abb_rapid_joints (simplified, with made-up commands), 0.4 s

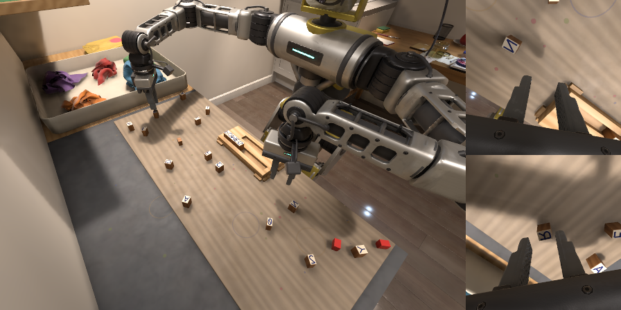R joints 95 66 -97 97 -89 87 -115, 446 -353 71, 0 -1 -100, 55 83 -1, 31. L joints 87 53 -84 129 91 -93 -78, 334 174 86, 0 -1 -100, 44 -90 1, 31. Torso joints 331. Base. Camera 640 348 513, -43 -53 -73, -78 62 2
T_ROB_R: MoveAbsJ [95.0,65.6,-97.4,97.3,-88.6,87.1,-115.1], v10, fine, tool0;
T_ROB_R: g_MoveTo 30.9;
T_ROB_L: MoveAbsJ [87.0,53.4,-84.5,129.2,90.5,-93.2,-78.1], v10, fine, tool0;
T_ROB_L: g_MoveTo 30.9;
Set_torso [331.0];
Set_base [0.0,0.0,0.0];

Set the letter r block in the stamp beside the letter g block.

T_ROB_L: MoveAbsJ [85.3,63.0,-83.9,129.0,89.7,-92.3,-104.2], v150, fine, tool0;
Set_base [-0.1,-0.1,0.0];
